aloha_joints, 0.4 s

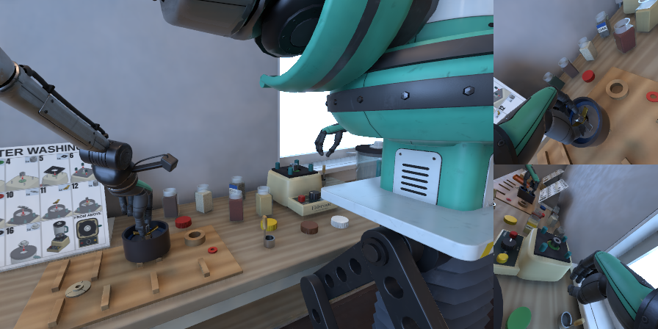R joints -61 139 14 77 -148 -45 -119, 539 -271 150, 12 24 -96, 42 87 26, 10, tips 15 35 124, 21 59 125, 4 60 125, -12 60 122, -27 62 109. L joints 61 99 -95 117 62 -20 19, 361 403 73, -1 1 -100, -97 25 1, 14, tips 15 -26 124, 15 -68 125, 7 -43 74, -10 -40 66, -21 -39 59. Torso joints 338. Base. Camera -214 372 343, 90 -36 -24, -38 -92 -3
[1.071, 1.730, -1.666, 2.042, 1.087, -0.352, 0.333, 0.15, 0.015, -0.026, 0.124, 0.015, -0.068, 0.125, 0.007, -0.043, 0.074, -0.010, -0.040, 0.066, -0.021, -0.039, 0.059, -1.070, 2.432, 0.247, 1.349, -2.582, -0.790, -2.083, 0.10, 0.015, 0.035, 0.124, 0.021, 0.059, 0.125, 0.004, 0.060, 0.125, -0.012, 0.060, 0.122, -0.027, 0.062, 0.109, 0.338, 0.000, 0.000, 0.000]

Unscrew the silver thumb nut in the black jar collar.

[1.059, 1.684, -1.615, 1.892, 1.973, -0.445, -0.831, 0.15, 0.015, -0.026, 0.124, 0.016, -0.068, 0.125, 0.006, -0.043, 0.074, -0.010, -0.040, 0.066, -0.021, -0.039, 0.059, -1.070, 2.432, 0.247, 1.349, -2.582, -0.790, -2.083, 0.10, 0.015, 0.035, 0.124, 0.021, 0.059, 0.125, 0.004, 0.059, 0.125, -0.012, 0.060, 0.122, -0.027, 0.061, 0.109, 0.338, 0.000, 0.000, 0.000]
